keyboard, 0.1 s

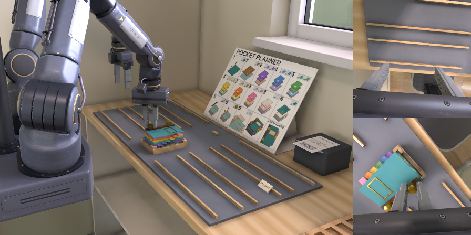R -81 468 1195, 0 100 0, -99 0 15, 17. L -199 392 1417, 0 100 -1, 48 0 -88, 85. Base. Camera 552, 0 35 94, 100 -1 0

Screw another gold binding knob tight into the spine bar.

R> e6 z14
